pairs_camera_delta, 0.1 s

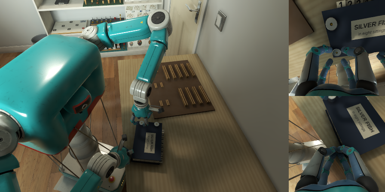R -75 249 790, 30 9 95, 36 91 -21, 5, tips 0 -9 124, 9 0 123, 0 9 123, -9 0 123. L -14 117 860, 0 68 74, 50 64 -59, 35, tips 0 24 123, 25 0 122, 0 -24 123, -24 0 122. Base. Camera 1549, 0 -67 -74

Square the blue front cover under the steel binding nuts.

R: position x=+0 y=+0 z=+0 grip=-1 thumb thumb_x=+0 thumb_y=+0 thumb_z=+0 index index_x=+0 index_y=+0 index_z=+0 middle middle_x=+0 middle_y=+0 middle_z=+0 ring ring_x=+0 ring_y=+0 ring_z=+0 | L: position x=+1 y=+2 z=+2 rotation rx=+0.0 ry=-12.5 rz=-13.6 grip=-10 thumb thumb_x=+0 thumb_y=-6 thumb_z=-2 index index_x=-8 index_y=+0 index_z=-2 middle middle_x=+0 middle_y=+9 middle_z=-3 ring ring_x=+9 ring_y=+0 ring_z=-3 | base forward=+0 left=+0 turn_left=+0.0
